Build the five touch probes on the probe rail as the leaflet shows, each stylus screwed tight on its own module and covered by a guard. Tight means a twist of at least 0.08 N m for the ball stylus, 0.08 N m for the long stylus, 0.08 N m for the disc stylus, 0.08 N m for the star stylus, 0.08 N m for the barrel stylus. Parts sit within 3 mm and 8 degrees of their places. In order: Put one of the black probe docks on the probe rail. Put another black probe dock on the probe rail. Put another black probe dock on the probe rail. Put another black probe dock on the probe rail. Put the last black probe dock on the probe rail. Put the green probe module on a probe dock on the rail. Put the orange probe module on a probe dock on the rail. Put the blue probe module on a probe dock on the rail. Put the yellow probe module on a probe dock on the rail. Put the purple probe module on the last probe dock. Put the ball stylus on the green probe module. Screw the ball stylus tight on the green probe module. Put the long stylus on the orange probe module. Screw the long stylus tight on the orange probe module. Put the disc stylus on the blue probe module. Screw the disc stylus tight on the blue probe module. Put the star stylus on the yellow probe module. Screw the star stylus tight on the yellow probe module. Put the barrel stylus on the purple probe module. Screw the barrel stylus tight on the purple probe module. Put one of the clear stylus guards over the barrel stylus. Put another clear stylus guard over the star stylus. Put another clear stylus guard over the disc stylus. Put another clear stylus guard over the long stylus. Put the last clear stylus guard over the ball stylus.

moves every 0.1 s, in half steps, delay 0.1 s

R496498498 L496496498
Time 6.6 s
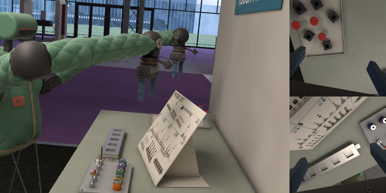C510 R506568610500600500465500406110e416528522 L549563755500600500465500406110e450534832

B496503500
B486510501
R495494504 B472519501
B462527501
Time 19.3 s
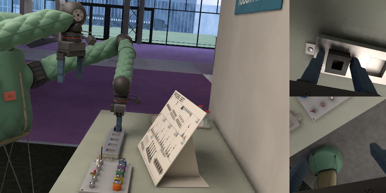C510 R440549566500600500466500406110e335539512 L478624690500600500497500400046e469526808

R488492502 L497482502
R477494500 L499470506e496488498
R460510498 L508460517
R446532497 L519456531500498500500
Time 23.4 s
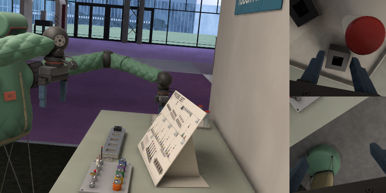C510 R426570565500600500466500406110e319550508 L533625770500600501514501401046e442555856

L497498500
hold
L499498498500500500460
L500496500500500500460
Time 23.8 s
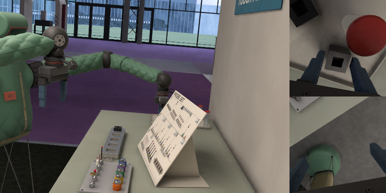C510 R426570565500600500466500406110e319550508 L533626770501600500514500401046e441555856

L498496501500500500460
L497496500500500500490
L497490500500500500490e510490490
L497478500500500500490e507488492
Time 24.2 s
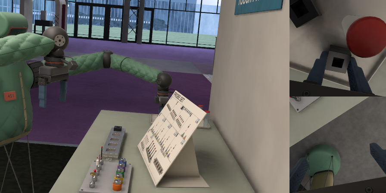C510 R426570565500600500466500406110e319550508 L534626770500600500514500401035e442555856

L494462492e507486492
L485454478e512482486
L474450457500502500500
L459456433
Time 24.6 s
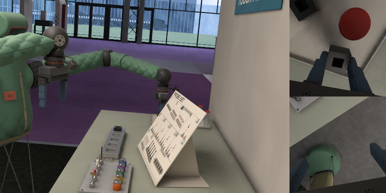C510 R426570565500600500466500406110e319550507 L532619767501600500514500401035e441553856

L450464412500502500500
L444472404500504500500e534472463
L442480405e536470459
L444482404500504500500e538468454
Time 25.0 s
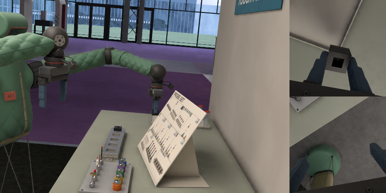C510 R426570565500600500466500406110e319550508 L522612749501600500512500401035e445549852

L444484404498506501500e542468446
L443486402498506501500
L443488402500506500500
L443490402500506500500e546472435
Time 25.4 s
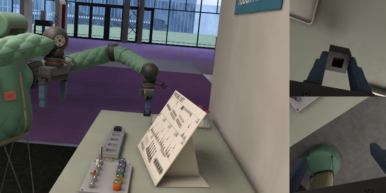C510 R426570565500600500466500406110e319550508 L510610730501600500509500400035e451542843

L443494402498506501500e545470431
L441496404498506501500e545472428
L444498407500506500500e546474423
L444498404500506500500e546474417
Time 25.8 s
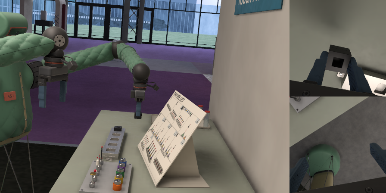C510 R426570565500600500466500406110e319550508 L499609709500600500504500400035e459536831

L445502406498506501500e544480414
L444504407498506501500e543482412
L444508407e542484408
L445512408499504498500e541488404
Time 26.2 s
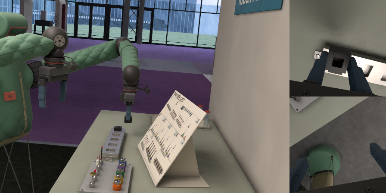C510 R426570565500600500466500406110e319550508 L487610689500600501500501400035e468531814

L451518419499504498500e536496413
L460522434e530502422
L472524456498502501500e524508443
L485522478498502501500
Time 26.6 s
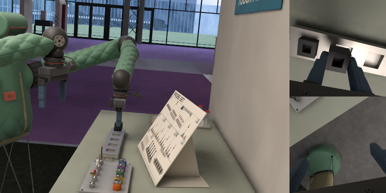C510 R426570564500600500466500406110e319550508 L478615673501600501498501400035e474528797

L492516493
hold
L498498501
hold
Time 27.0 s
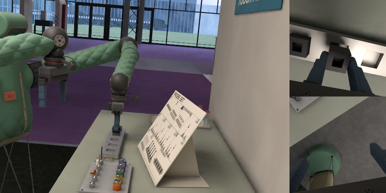C510 R426570565500600500466500406110e319550508 L476618671500600500497500400035e476529793

hold
hold
hold
L499498506
hold
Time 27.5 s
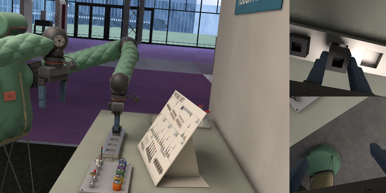C510 R426570565500600500466500406110e319550508 L476618671500600500497500400035e476529793

L501498504
hold
hold
L498504501
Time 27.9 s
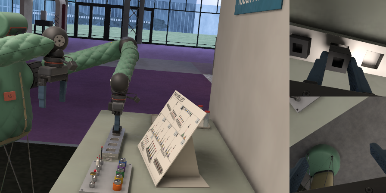C510 R426570565500600500466500406110e319550508 L477618671500600500497500400035e476529793

L498512501
L498518504
L498518504
L498518504
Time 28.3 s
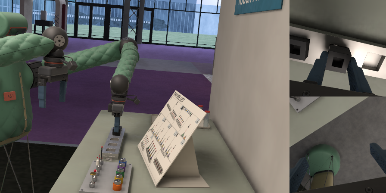C510 R426570565500600500466500406110e319550508 L477621671501600500497500400035e476530793

L498514501
L498508501
hold
hold
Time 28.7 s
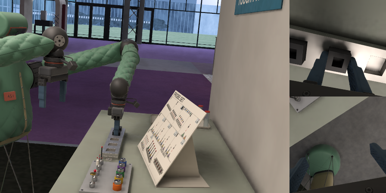C510 R426570565500600500466500406110e319550508 L477624671500600500497500400035e477532792

L500500503498500501511
hold
hold
hold
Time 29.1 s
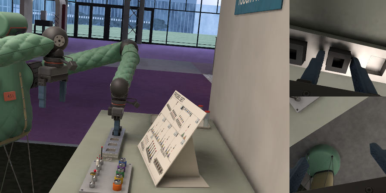C510 R426570565500600500466500406110e319550508 L477624671500600500497500400046e477533793

L498488501
L497476502e498488491
L508462507
L526450513
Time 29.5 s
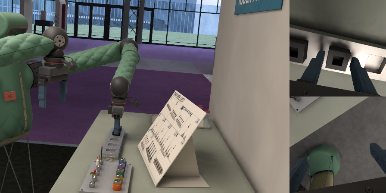C510 R426570565500600500466500406110e319550508 L477621671500600500497500400046e477531793

L550452524
L576456534500498500500
L593464546500496500500e491506527
L599470554500494500500
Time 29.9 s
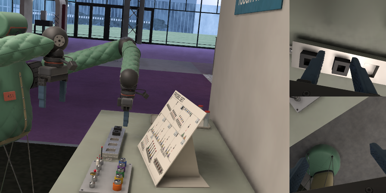C510 R426570565500600500466500406110e319550508 L489612676500600500498500400046e474530798

L599476560502494499500
L595480562502494499500
L589484564500492500500e496514521
L590486569499490498500e495512522
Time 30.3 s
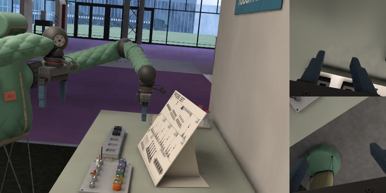C510 R426570565500600500466500406110e319550508 L510608688500600500502500400046e472532806

L590486571500490497500e495512519
L588490575502490499500e497518518
L585490578500490500500e498518517
L583492582500490500500e498518517
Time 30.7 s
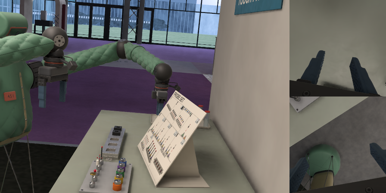C510 R426570565500600500466500406110e319550507 L529606702500600500510500400046e469534813

L579492583499490498500e498516514
L576494583500488497500e499516511
L574494587502488499500e499518511
L570498588502490499500e502518506
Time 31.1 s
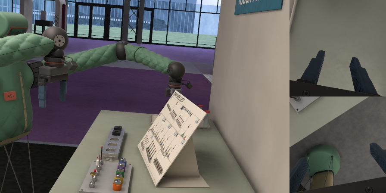C510 R426570565500600500466500406110e319550507 L545605719500600500518500402046e467537819

L569500593500490500500e501516507
L566498593500490500500e501518507
L562498594502490499500e502516503
L560502598502490499500e502518503
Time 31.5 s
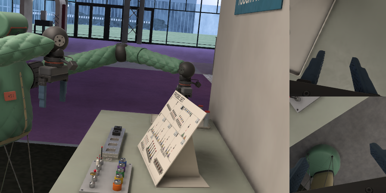C510 R426570565500600500466500406110e319550507 L560605738499600499525500403046e466540823

L557506600500490497500e502516503
L553508601499490498500
L547510601500492500500
L539514594502494499500
